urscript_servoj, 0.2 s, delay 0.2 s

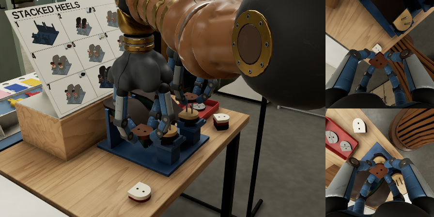R joints 13 -16 -6 107 -1 -91 -91, 409 -269 160, 0 0 -100, 11 99 0, 44, tips 0 -31 179, 30 0 178, 0 32 179, -32 0 179. L joints -39 -5 1 99 0 -94 123, 408 -20 174, 0 0 -100, -9 -100 0, 44, tips 0 31 179, 31 1 179, 1 -32 180, -31 0 179. Torso joints 801. Camera 59 504 529, 45 -78 -44, -87 -49 -1
servoj([0.2287, -0.2823, -0.1050, 1.8678, -0.0259, -1.5905, -1.5915]) # right
rq_move(198) # right
set_thumb([0.000, -0.031, 0.179]) # right
set_index([0.030, 0.000, 0.178]) # right
set_middle([0.000, 0.032, 0.179]) # right
set_ring([-0.032, 0.000, 0.179]) # right
servoj([-0.6875, -0.0851, 0.0151, 1.7260, 0.0034, -1.6429, 2.1513]) # left
rq_move(198) # left
set_thumb([0.000, 0.031, 0.179]) # left
set_index([0.031, 0.001, 0.179]) # left
set_middle([0.001, -0.032, 0.180]) # left
set_ring([-0.031, 0.000, 0.179]) # left
set_torso([0.801])

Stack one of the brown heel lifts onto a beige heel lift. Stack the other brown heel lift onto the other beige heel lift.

servoj([0.2280, -0.2846, -0.1080, 1.8627, -0.0325, -1.5783, -1.5797]) # right
rq_move(217) # right
set_thumb([0.000, -0.021, 0.174]) # right
set_index([0.020, 0.001, 0.174]) # right
set_middle([0.000, 0.017, 0.173]) # right
set_ring([-0.019, 0.000, 0.173]) # right
rq_move(217) # left
set_thumb([0.000, 0.021, 0.175]) # left
set_index([0.017, 0.000, 0.173]) # left
set_middle([0.001, -0.016, 0.173]) # left
set_ring([-0.018, -0.001, 0.173]) # left
